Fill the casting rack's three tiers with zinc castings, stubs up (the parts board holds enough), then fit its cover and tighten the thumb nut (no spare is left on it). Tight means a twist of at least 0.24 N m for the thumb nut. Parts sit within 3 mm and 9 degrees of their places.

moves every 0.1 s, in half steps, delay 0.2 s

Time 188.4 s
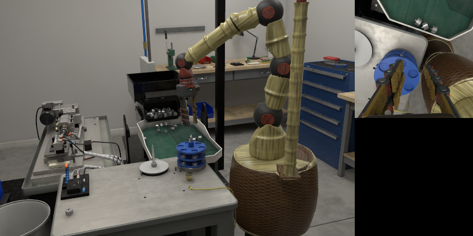C518 R505626618508600496581496558038e586506592

R509546604496478488500
R509548604496476488500
R508548602495476491500
R510546601494478492500
R510546601494478492500
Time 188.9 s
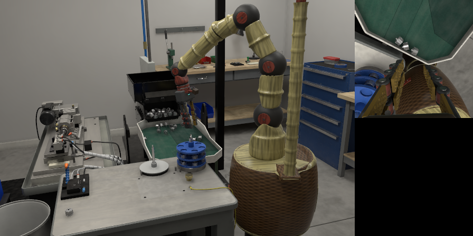C518 R507639646520598493566492574038e566511606

R510548601494478492500
R507548601493478490500
R507546601493478490500
R508546599493478490500
R510548598494478492500
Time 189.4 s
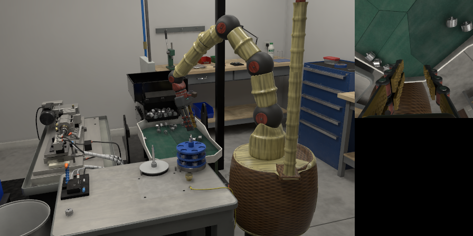C518 R509652674530595489549495587038e550522627

R509550594492480493500
R508550582492482493500
R506548554496488495500
R503540523500492497500
R502522503
